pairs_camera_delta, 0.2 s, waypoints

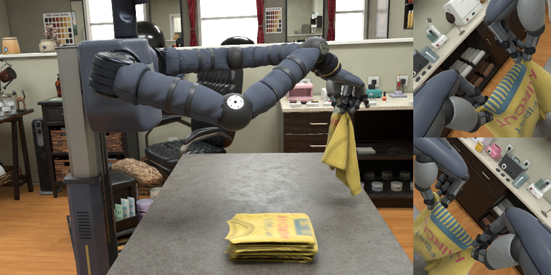R 418 -87 1319, 13 93 34, 95 -22 23, 0, tips 16 35 125, 22 49 125, 6 49 126, -12 47 121, -27 88 110. L 436 -96 1433, 9 99 8, -82 3 58, 3, tips 16 -34 126, 25 -51 126, 4 -53 127, -13 -48 122, -27 -49 109. Base. Camera 543, -4 -97 -23

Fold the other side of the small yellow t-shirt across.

R: position x=+0 y=+0 z=+0 grip=+1 thumb thumb_x=+2 thumb_y=+30 thumb_z=-13 index index_x=-3 index_y=-16 index_z=-7 middle middle_x=-1 middle_y=-9 middle_z=-5 ring ring_x=+0 ring_y=+1 ring_z=+0 little little_x=+0 little_y=+1 little_z=+0 | L: position x=+0 y=+0 z=+0 grip=-3 thumb thumb_x=+3 thumb_y=-31 thumb_z=-13 index index_x=-6 index_y=+16 index_z=-8 middle middle_x=+0 middle_y=+10 middle_z=-5 ring ring_x=+0 ring_y=+0 ring_z=+0 little little_x=+0 little_y=+0 little_z=+0
